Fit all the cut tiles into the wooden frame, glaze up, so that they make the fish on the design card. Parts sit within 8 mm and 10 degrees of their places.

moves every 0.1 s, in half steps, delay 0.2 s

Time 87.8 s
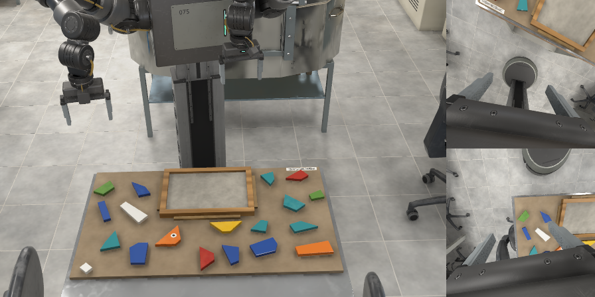C538 R398730586500600500598500520110e365638636 L512727635500600500402500480110e566630655

hold
B500500504
B500500516
B500500532
R504498499 L506500500 B500500547
R507498499 B500500558
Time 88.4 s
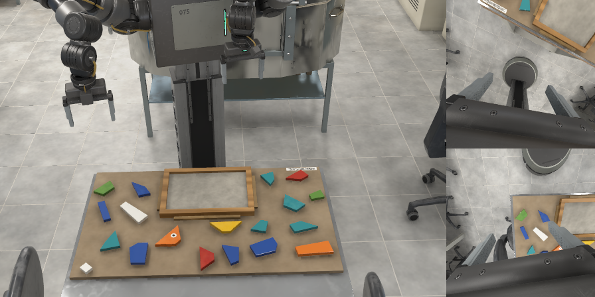C538 R401730584500600500597500523110e366638634 L514727637500600500403500477110e567630656

R507498499 B500500567
B500500571
R501500502 B500500570
B500500567
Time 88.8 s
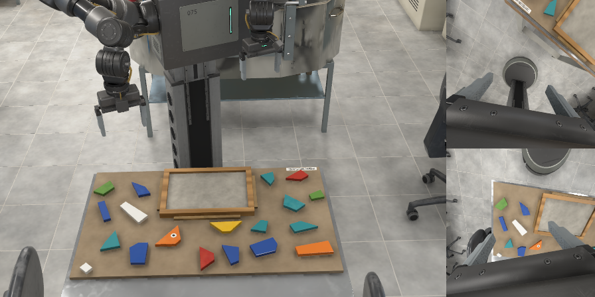C538 R429729573500600500592500540110e383638617 L530727645500600500408500460110e578630673

B500500560
B500500548
B500500535
R496500501 B500500518
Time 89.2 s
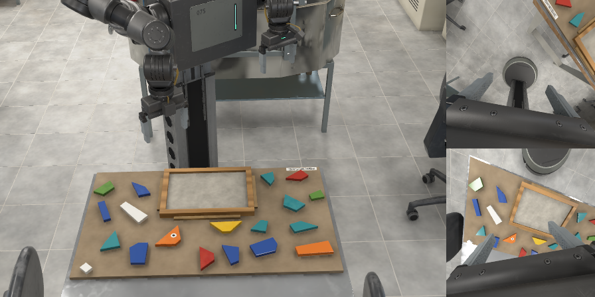C538 R459730567500600500583500556110e406638601 L544727658500600500417500444110e586630695

R494500500 B503500506
R493500498 L495500497 B513500502
L497500497 B526500503
B539500506
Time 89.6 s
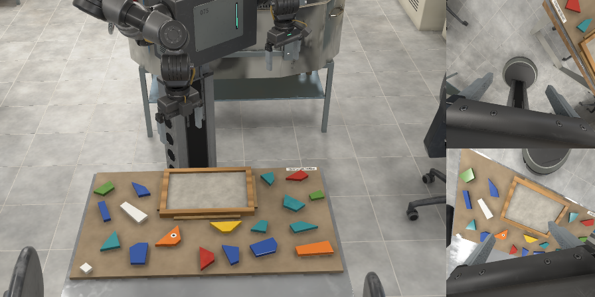C538 R467729566500600500580500561110e415638596 L547727661500600500420500439110e588630702

B550500509
B557501511
R503502497 B561501512
B561501510
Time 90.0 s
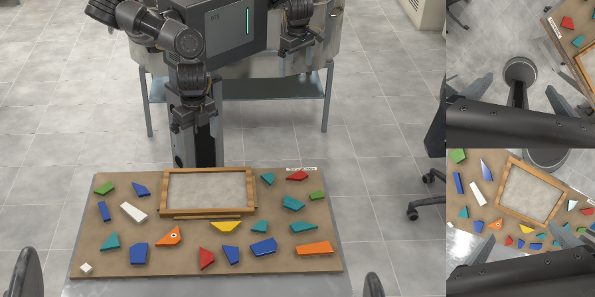C538 R481729551500600500578500562110e426638583 L560727648500600500422500438110e597630692

B558500509
B551500509
B543500509
B531500507
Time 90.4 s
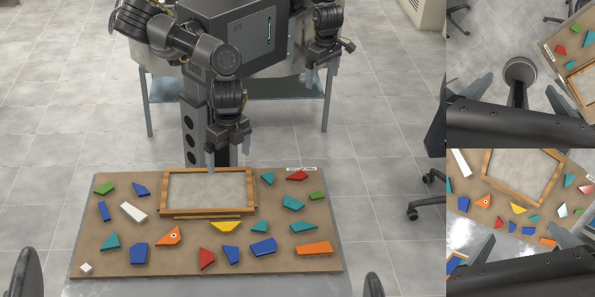C538 R502730531500600500576500565110e447638561 L578727630500600500424500435110e614630675

L497498505 B518500504
hold
hold
hold
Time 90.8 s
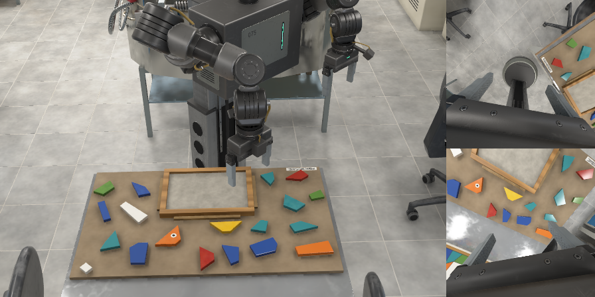C538 R514730522499600501575500566110e459638549 L588727622500600500425500434110e624630667

hold
hold
hold
hold
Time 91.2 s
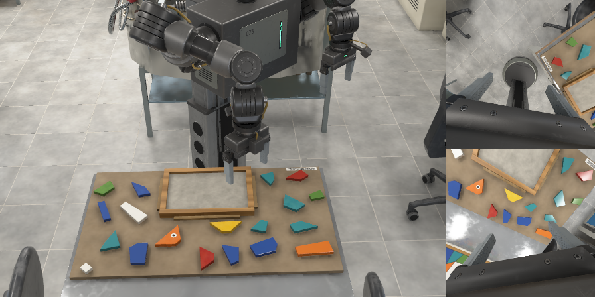C538 R512730523500600500575500566110e459638549 L586727623500600500425500434110e624630667

hold
hold
R500494500 L500494500
R502484499e500484500 L502484499e500484500
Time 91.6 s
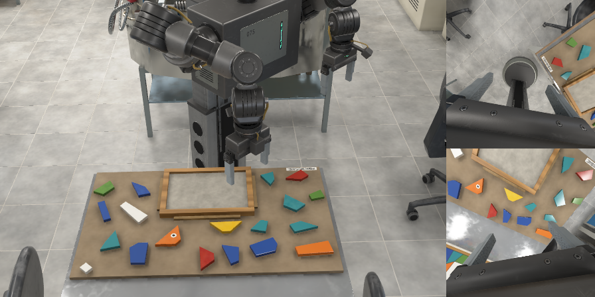C538 R512729523500600500575500566110e459638549 L586727623500600500425500434110e624630667

R502470499e500468500 L502470499e502468499
R501456502e500456500 L498456501e502456499
R498446501e500450503 L500446503e498450504
R498442501e498448504 L500442503e498448507
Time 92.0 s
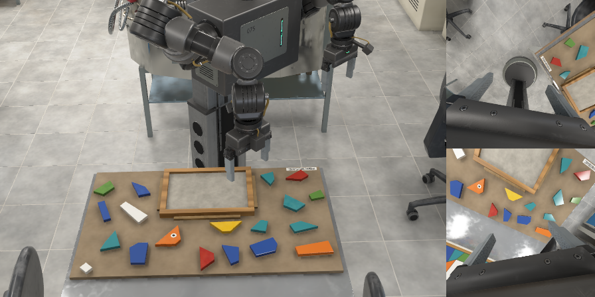C538 R513725522500600500575500566110e459635549 L587723622500600500425500434110e624627667

R498448501e500452503 L500448500e500452503
R501454502e500454500 L500454500e500456500
R500456500e500456500 L500456500e499456498
R500458500e502456499 L500458500e500456497
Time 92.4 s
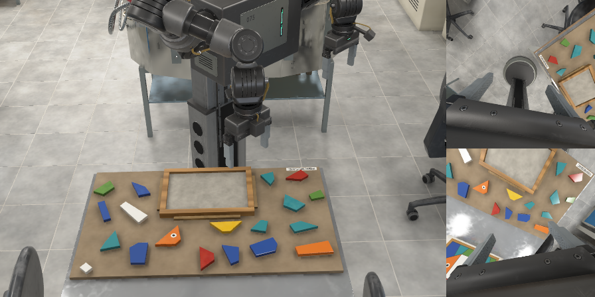C538 R512713523500600500575500566110e459623550 L586711623500600500425500434110e624615668

R500454500e500454500 L500456500e500454500
R500452500e500454500 L500454500e500454500
R500454500e500454500 L500454500e500454500
R501456502e500456500 L500454500e500456500
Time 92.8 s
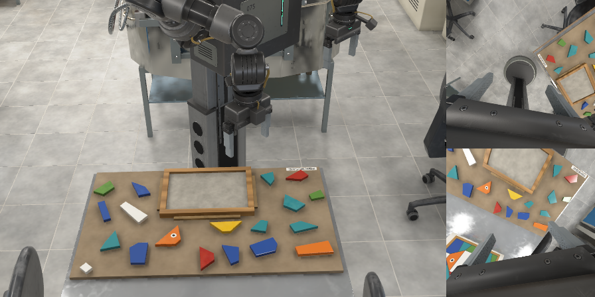C538 R512706523500600500575500566110e459617550 L586703623500600500425500434110e624608667

R501458502e500458500 L500458500e502458499
R500458500e500458500 L500458500e500458500
R500458500e500458500 L500458503e500458500
R500460500e499458498 L500462503e500458497
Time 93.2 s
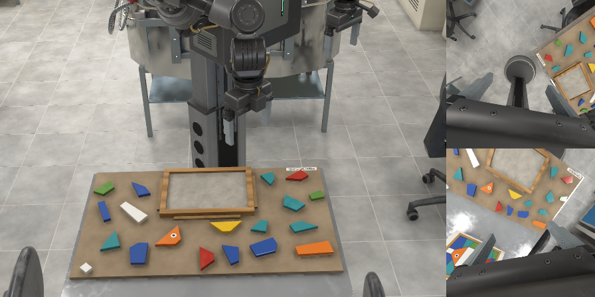C538 R512697523500600500575500566110e459608550 L586694622500600500425500434110e624599668

R498470501e500464494 L500470500e503464492
R498482501e500476494 L500482500e502478493
R500494500
hold
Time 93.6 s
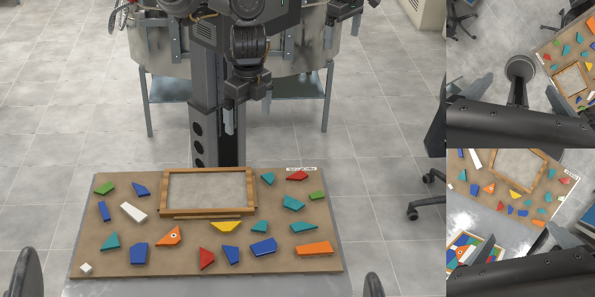C538 R512690523500600500575500566110e459600550 L586687623500600500425500434110e624591667

hold
hold
hold
hold
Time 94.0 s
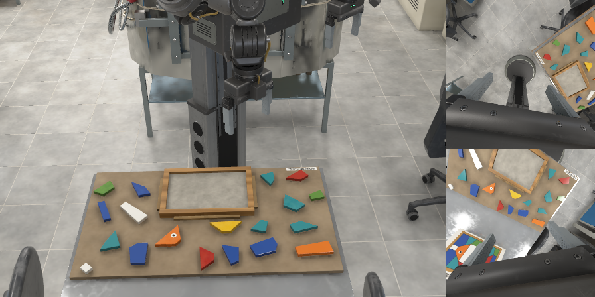C538 R512690523500600500575500566110e459598549 L586687623500600500425500434110e624590666

R496498498 L500500500
R493494495500500497500
R488490492499502493500
R481486490499502490500
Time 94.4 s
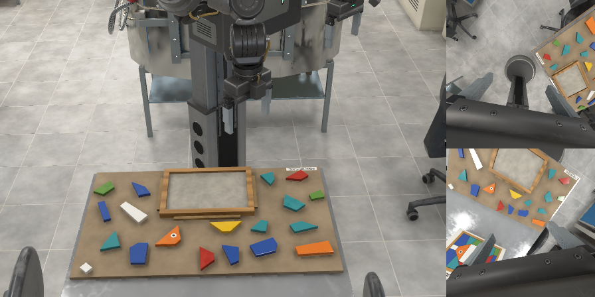C538 R512689523500600500575500566110e459598549 L586687623500600500425500434110e624590667

R474484488499502487500e451502511
R469484490501502486500e442504513
R468482488500500482500e434510516
R468482488500500479500e427516517
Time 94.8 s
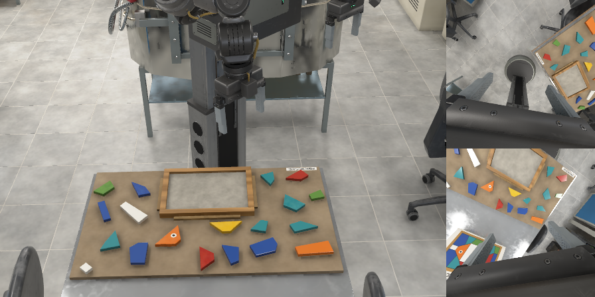C538 R508687520507600500576495565110e452599550 L586687623500600500425500434110e624590666

R465482488500500476500e420524518
R465486491500500473500e415534519
R468490494500498470500e411544520
R475492498501496467500e411556520
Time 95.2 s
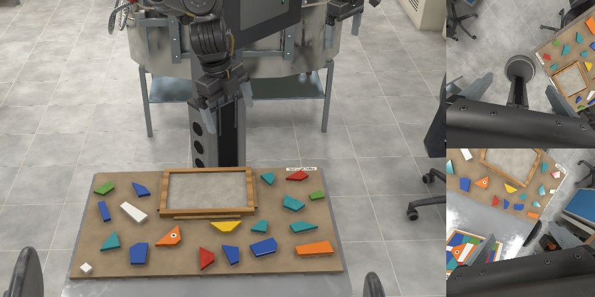C538 R502683518522597500574483565110e437602554 L587687623500600500425500434110e624590667

R483494502501492465500e415566519
R493500504498490462500e420578518
R507502508498488459500e427590514
R519504513499486456500e437606507
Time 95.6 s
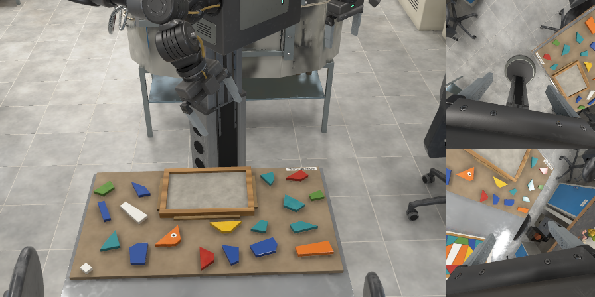C538 R497682518548588502564464568110e415617559 L586687623500600500425500434110e624590667

R533506516497482454500e450618501
R544510517496482456500e469620495
R556518518497482457500e489622488
R564534518501484465500e506622479
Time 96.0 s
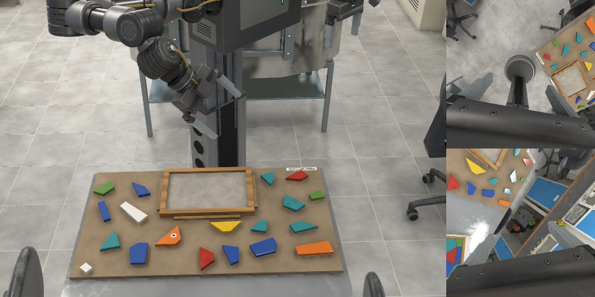C538 R501683520569572506545450574110e406633560 L586687623500600500425500434110e624590667

R571560517504488475500e526616472
R567590516511494488500e538598467
R563608517513498499500e545582469
R555618521513498512500e553566467
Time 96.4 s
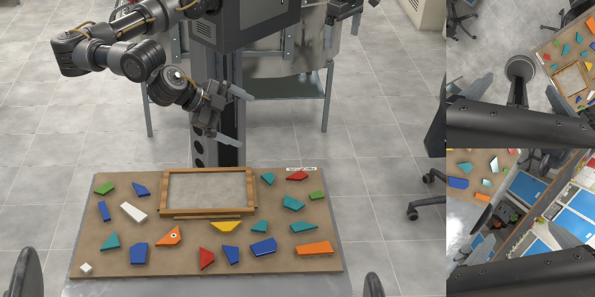C538 R513692524582555514526442577110e407657556 L586687623500600500425500434110e624590666

R551624530512496519500e556558470
R547620536509494522500e562546467
R545618543507492523500e563538469
R542612545504490526500e569528466
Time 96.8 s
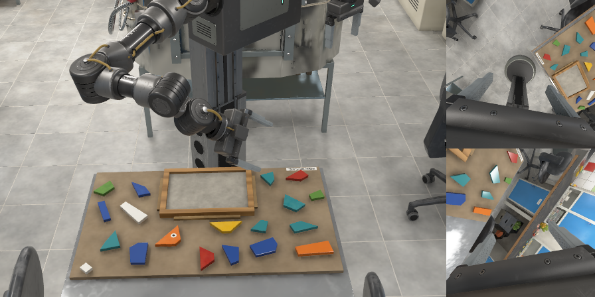C538 R525715528577560522529437572110e417672549 L586687623500600500425500434110e624590667

R538604546498486528500e572520466
R530596543494484529500e573512468
R522588540492482531500e573506471
R512582535490482531500e574500472
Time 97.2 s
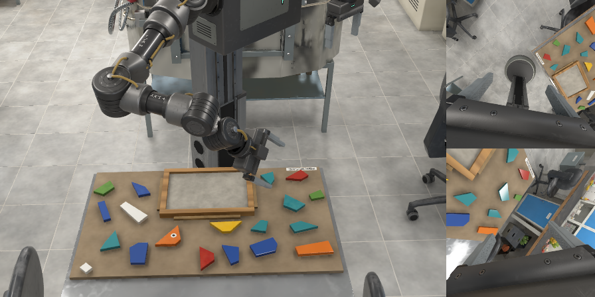C538 R533737537563572528533441574110e431678543 L586687623500600500425500434110e624590667

R505574527487482530500e573492473
R499566517483482529500e570486476
R491556505481482527500e567480479
R485548498481482527500e564478481
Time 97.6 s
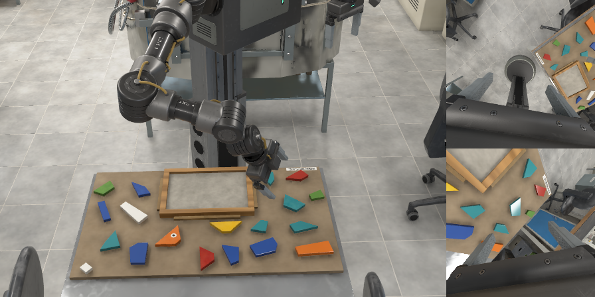C538 R535754543544585529534454582110e445678537 L586687623500600500425500434110e624590667

R481540490480482526500e561476484
R477532483479484524500e555474487
R476524476479486524500e549472489
R476518473479486521500e547474490
